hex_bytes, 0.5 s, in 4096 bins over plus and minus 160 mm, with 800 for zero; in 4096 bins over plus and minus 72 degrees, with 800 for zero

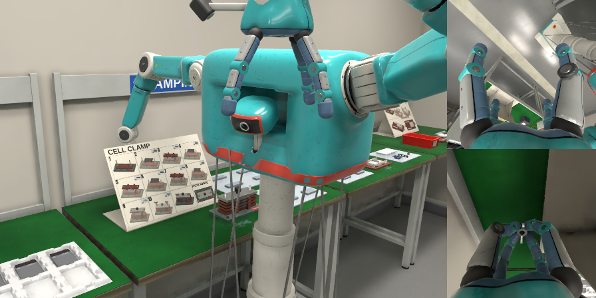R -372 541 1470, 0 100 0, -12 0 -99, 12, tips 0 -11 123, 12 0 123, 0 14 124, -13 0 123. L 61 59 458, 0 100 0, -67 0 75, 126, tips 0 73 123, 73 0 123, 0 -73 123, -73 0 123. Base. Camera 614, 0 25 97, 100 -2 0

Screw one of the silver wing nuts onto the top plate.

85A7D02C5800800800FFE80080080080180D80280D7FA80280C80D7F8800800800800800800000800800800800800800800800800800800800800800800
